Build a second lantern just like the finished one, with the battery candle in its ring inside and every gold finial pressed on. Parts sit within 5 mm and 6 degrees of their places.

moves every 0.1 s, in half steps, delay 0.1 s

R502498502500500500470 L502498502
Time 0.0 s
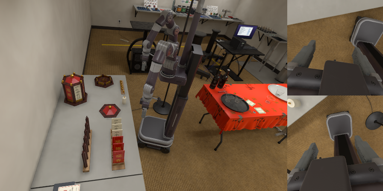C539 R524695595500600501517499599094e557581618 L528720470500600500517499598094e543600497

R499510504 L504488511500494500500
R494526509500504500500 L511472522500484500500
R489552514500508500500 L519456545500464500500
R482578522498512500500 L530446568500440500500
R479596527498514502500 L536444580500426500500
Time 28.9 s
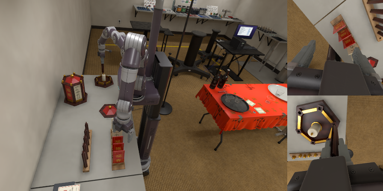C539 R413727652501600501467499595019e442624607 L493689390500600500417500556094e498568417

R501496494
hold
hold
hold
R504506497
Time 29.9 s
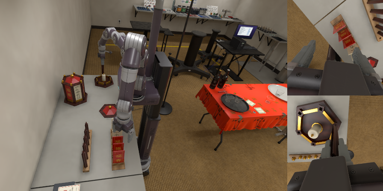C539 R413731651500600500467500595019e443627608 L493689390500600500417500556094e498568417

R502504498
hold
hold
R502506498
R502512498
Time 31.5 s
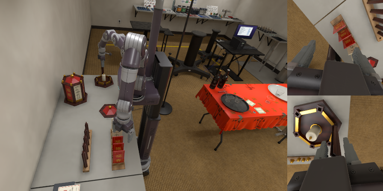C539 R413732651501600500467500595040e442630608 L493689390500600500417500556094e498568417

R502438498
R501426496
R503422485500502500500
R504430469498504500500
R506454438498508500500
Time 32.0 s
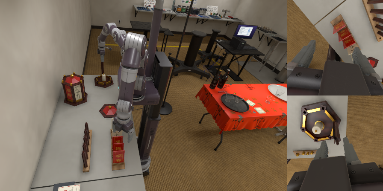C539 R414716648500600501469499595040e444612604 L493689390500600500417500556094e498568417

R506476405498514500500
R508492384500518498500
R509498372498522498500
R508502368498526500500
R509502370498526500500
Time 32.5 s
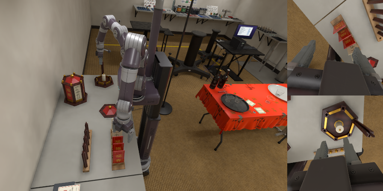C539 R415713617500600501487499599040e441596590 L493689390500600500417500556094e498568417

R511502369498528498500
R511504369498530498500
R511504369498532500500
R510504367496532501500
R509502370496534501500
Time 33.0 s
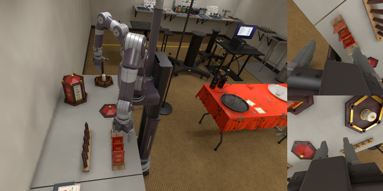C539 R418714582500600501515499599040e435590572 L493689389500600500417500556094e498568417

R509502370498536500500
R511504369498536498500
R509504370498536498500e493500403 Le500500498
R509504370498536500500e508504396 Le499500496
R511502369498536500500e508504395
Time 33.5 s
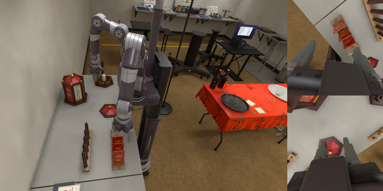C539 R420715547500600501547499588040e432589546 L493689389500600500417500556094e498567417

R511502369498536500500e506504395
R509502370498536500500e512506396
R507502370498536500500e521506398
R509500370498536500500e526506405
R509500370498534500500e529512409 Le501502504
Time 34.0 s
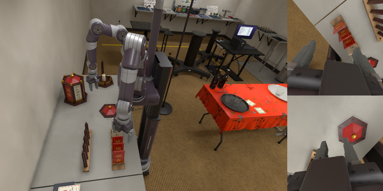C539 R422716513500600501574499567040e436590518 L493689389500600500417500556094e498567417

R511502369498534498500e530516417 Le501502504
R510502367496532499500
R510502367496532499500
R511502371496530499500
R511502371496528501500
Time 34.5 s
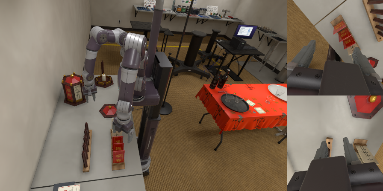C539 R425717477500600501591499542040e444595497 L493689389500600500417500556094e498567417

R509502370498526500500
R509502372498524498500
R511504380496520499500
R511506390496516501500
R508510419498512500500
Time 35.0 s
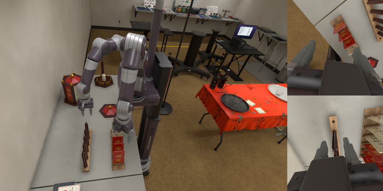C539 R427718444500600501598500522040e450607482 L493689389500600500417500556094e498567417

R504514450
R504510477
R501502494496502501500
hold
hold
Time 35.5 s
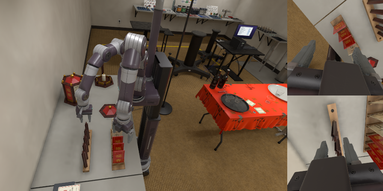C539 R427720437500600500598500519040e451611479 L493689389500600500417500556094e498567417

hold
hold
hold
R501500504
hold
hold
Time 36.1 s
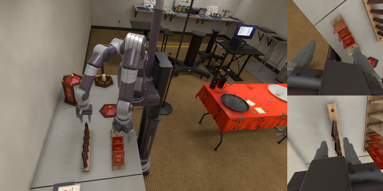C539 R427720437500600500598500519040e451611479 L493689389500600500417500556094e498567417

hold
R501510504
R500526502
R500546502
R500558502500500500500
R500562502
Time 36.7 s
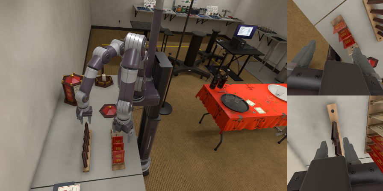C539 R427728437500600500598500519040e449619477 L493689389500600500417500556094e498567417

R500558502
R501542504
R503526504
R502512502
hold
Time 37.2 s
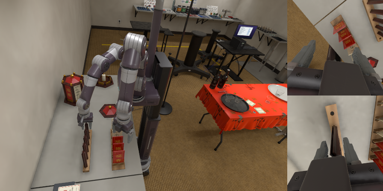C539 R427740437500600500598500519040e449628476 L493689389500600500417500556094e498567417

hold
R500498502500500500460
hold
hold
hold
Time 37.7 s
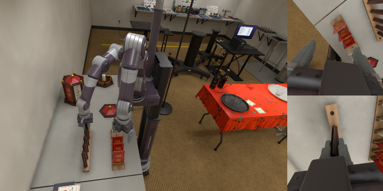C539 R427740437500600500598500519020e449629476 L493689389500600500417500556094e498567417

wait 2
R501482504
R502464508
R502452518
R503452536500498500500
R504464571502496500500
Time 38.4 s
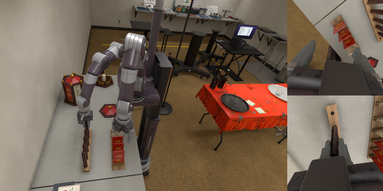C539 R427733440500600499598500519019e449618478 L493689389500600500417500556094e498567417

R504482601502494500500
R503490620502492500500
R505494627502492500500
R505496629502490500500
R505496629502490500500
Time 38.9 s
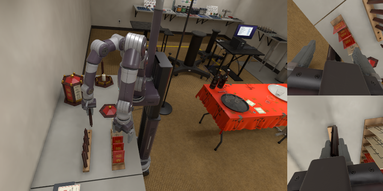C539 R428728469500600499597500526019e444605491 L493689389500600500417500556094e498567417

R505496629502490500500
R505496629502488500500
R505496629502486500500e479488580 Le500500498
R505496629502488500500e476490582
R507498629502488500500e459492582 Le500500502
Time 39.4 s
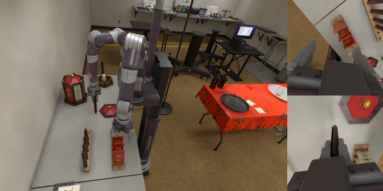C539 R429727503500600500593500536019e437600511 L493689389500600500417500556094e498567417

R507498629500486500500e452494589
R505496627500486500500 Le501500504
R503496630502486500500
R508496631504486499500
R505494629504486501500
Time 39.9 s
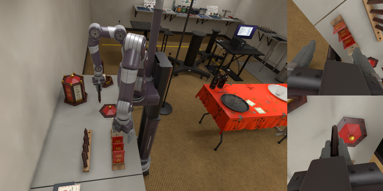C539 R430726537501600498588500548019e429599542 L493689389500600500417500556094e498567417

R505496629504486501500
R505496627504486499500
R505496626504486499500
R505496627502486500500e525498605 Le500500498
R505496627502486500500e519498604 Le500500500
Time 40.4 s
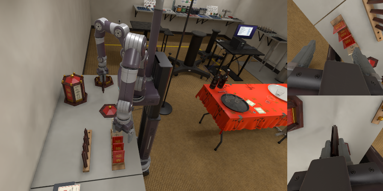C539 R432725571500600499580500559019e436598573 L493689389500600500417500556094e498567417

R503496628502486500500e530502590
R503496628502488500500e543508573
R503494630500488502500e547512562
R504494632502488502500e542516559
R506496631502490500500e535524554 Le500500500
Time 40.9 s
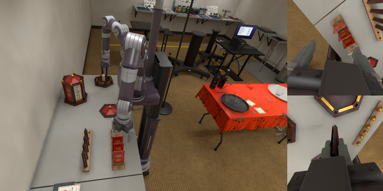C539 R433724606500600499573501569019e446600594 L493689390500600500417500556094e498568418

R505498629502490500500
R505500627504490499500
R505502615504492497500
R503504599
R502508571502496500500
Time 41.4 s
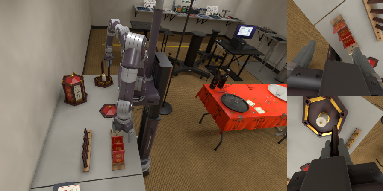C539 R434725638501600499567500575019e452610606 L493689390500600500417500556094e498568417

R502510542
R502506518
hold
hold
R500498500
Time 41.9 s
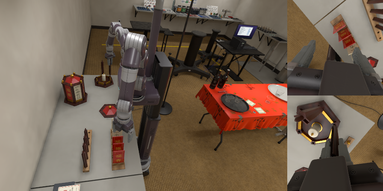C539 R434727647501600500566499576019e453614609 L493689390500600500417500556094e498568417

hold
R500502498
R499510496500500502500
R499516496
R502514498
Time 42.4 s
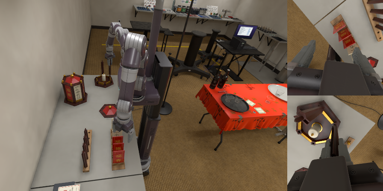C539 R434729646500600500565500576019e453616609 L493689390500600500417500556094e498568417

R502510498
R502510498
R500508500
R502504500502500500500
hold
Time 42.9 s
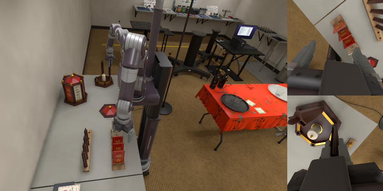C539 R434732646500600500566500576019e453618610 L493689390500600500417500556094e498568417

hold
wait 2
R500504500
R500512500
R502514500
R502514500500500500521
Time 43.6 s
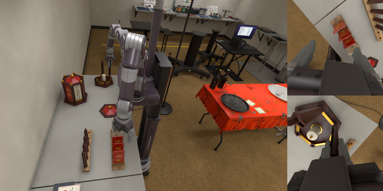C539 R434734646500600500565500576019e452620610 L493689390500600500417500556094e498568417

hold
hold
hold
hold
hold
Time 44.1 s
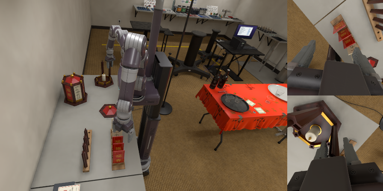C539 R434735646500600500565500576040e452621610 L493689390500600500417500556094e498568417

hold
hold
R499498496
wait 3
R502480498
R502460498
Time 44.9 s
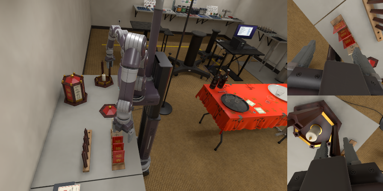C539 R434734646500600500566500576040e452620610 L493689390500600500417500556094e498568417

R502440500
R501428496
R500424488
R499430474500502500500
R499452443
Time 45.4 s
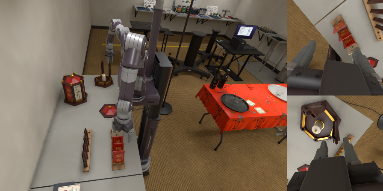C539 R434716643500600501566500575040e454604605 L493689390500600500417500556094e498568417

R499474411500504498500
R498490388498506498500
R498498376498508500500
R497502374498510500500
R499504372498510500500
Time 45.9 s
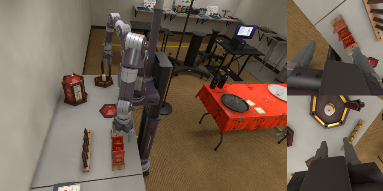C539 R433713614500600501571499571040e450592591 L493689390500600500417500556094e498568417

R499504372498510500500
R499504370498510498500
R497504372498510498500
R497504370498512500500
R499504370498512500500
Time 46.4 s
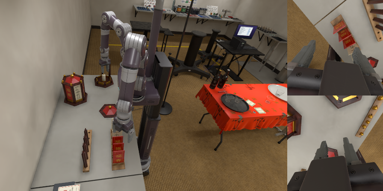C539 R432714580500600501577500563040e442588573 L493689389500600500417500556094e498568418

R501504371498512500500e453498416
R499504374500514498500e452500403 Le500500498
R495502373498514500500e468502390
R497502372496512501500
R497502372496512503500
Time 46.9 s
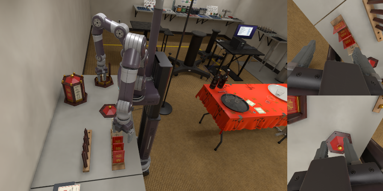C539 R432715545501600501585499553040e433588544 L493689389500600500417500556094e498567417

R500504376496514503500
R500502376496514501500
R495502374496514501500
R496504376498512500500
R498504378498512500500
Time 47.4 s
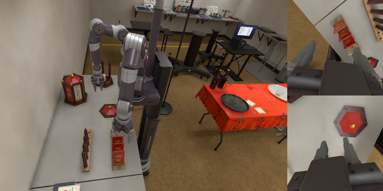C539 R431716511500600501591500542040e437589514 L493689389500600500417500556094e498567417

R497502374498512500500e535510420
R494498369498512500500e543514430
R497498370498512500500e536518436
R501500373498512498500e527524440
R499502372496512499500
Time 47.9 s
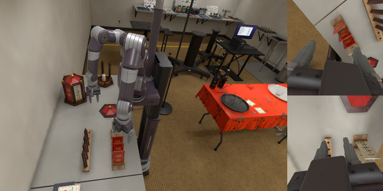C539 R431717477500600502595499531040e446593494 L493689389500600500417500556094e498568418

R499502372496510501500
R499502372498510500500
R499502374498510498500
R498502376496508499500
R499504382496506501500
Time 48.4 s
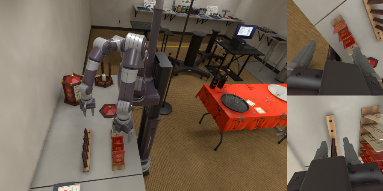C539 R430717442501600501597499522040e451606480 L493689389500600500417500556094e498568418

R499506394498506500500
R501510420
R500514451496502501500
R501510475
R501502494
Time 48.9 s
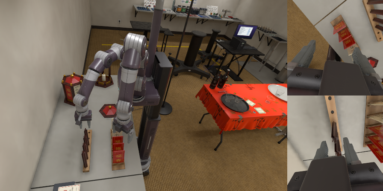C539 R430720424500600501598499519040e453620473 L493689389500600500417500556094e498568418

hold
hold
hold
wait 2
R501498504
hold
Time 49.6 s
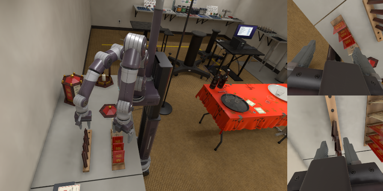C539 R430720423500600500598500519040e453619473 L493689389500600500417500556094e498568418

hold
hold
R502512502
R500526502500502500500
R500544502
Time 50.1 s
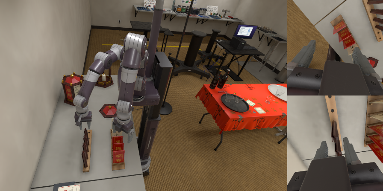C539 R430723424500600500598500519040e453622472 L493689389500600500417500556094e498568418

R500558502
R501562504
R500556502
R500544502
R503528504
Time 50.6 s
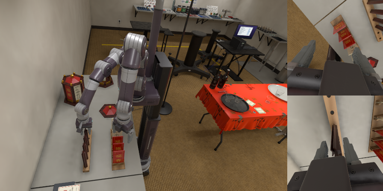C539 R429738424501600500598499518040e452636471 L493689389500600500417500556094e498568418

R503512504
hold
R500498502
R500498502500500500460
hold
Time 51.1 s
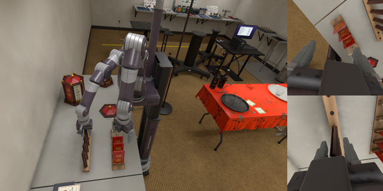C539 R429740424500600500598500518020e452637471 L493689389500600500417500556094e498568418

hold
hold
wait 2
R501480504
R499462506
R500452518500496500500
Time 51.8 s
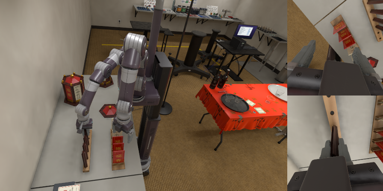C539 R429736424500600500598500518020e452633471 L493689389500600500417500556094e498568418

R497452537500492500500
R490464573502484500500
R486480605502476500500
R483492622502470500500
R483496630502464500500
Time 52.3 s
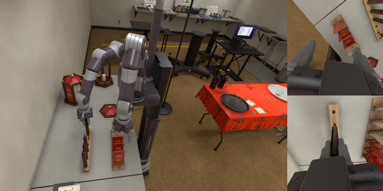C539 R426729445500600499594500535019e447614479 L493689389500600500417500556094e498568418

R483496632502458500500
R483496630502456502500
R483496630502452502500
R483496632502450500500
R481496632502448500500e454478564 Le500500502
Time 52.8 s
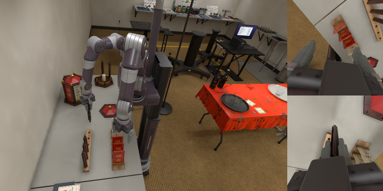C539 R421728479500600499570500571019e437604496 L493689389500600500417500556094e498568418

R481496632502446502500
R483496632502444502500
R483496632502442502500
R483496632502442500500e473494599 Le500500498
R483496630502442500500e491498610 Le499500496
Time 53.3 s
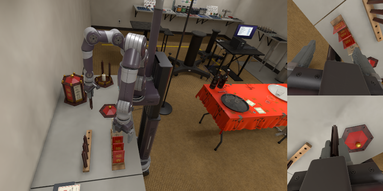C539 R417727514499600500524500597019e426600518 L493689389500600500417500556094e498568418

R479494631502440500500e510500614 Le499500496
R479492629502440500500e510498610
R479492629502440500500e503498607
R479494631502440500500e503498606
R479494633502442500500e508502602
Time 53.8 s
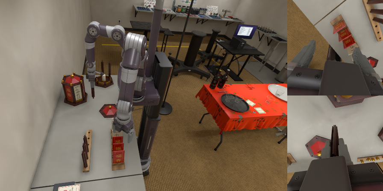C539 R412726549499600500469500595019e425600548 L493689389500600500417500556094e498567417

R479494633502442500500e511504598
R481496632502444500500e514508591 Le501502504
R481494632504446501500e515510585
R483494632504448501500
R483494632504450499500
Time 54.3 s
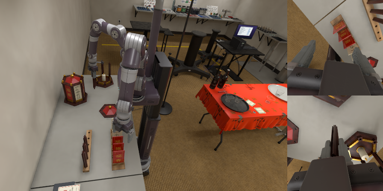C539 R406725584499600500426500567019e429602573 L493689389500600500417500556094e498567417

R483496632504452499500
R483498632502456502500
R483498630502460502500
R483498628504462501500
R485502617504468501500
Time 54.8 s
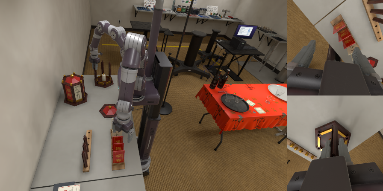C539 R402725618499600500405499532019e433611591 L493689390500600500417500556094e498567417

R487506600502476502500
R491508569502484502500
R496510540502490500500
R500506518
hold
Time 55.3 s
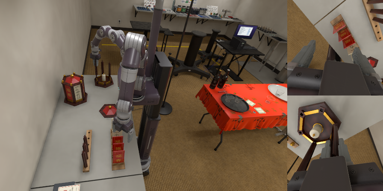C539 R399727635500600500402500519019e434622598 L493689390500600500417500556094e498567417

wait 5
R502498498
hold
hold
hold
R500504500
